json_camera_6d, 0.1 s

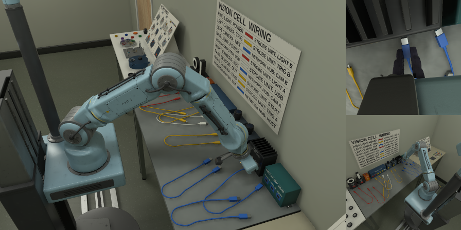R 290 195 1094, 42 64 64, 29 58 -77, 14. Base. Camera 863, -1 -80 -61
{"arm": {"position": [0.290, 0.195, 1.094], "rotation": [0.860, -0.507, -0.057, 0.289, 0.575, -0.765], "gripper": 0.014}, "base": [0.000, 0.000, 0.000]}

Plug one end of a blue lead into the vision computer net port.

{"arm": {"position": [0.293, 0.194, 1.095], "rotation": [0.860, -0.507, -0.057, 0.289, 0.575, -0.765], "gripper": 0.000}, "base": [0.000, 0.000, 0.000]}
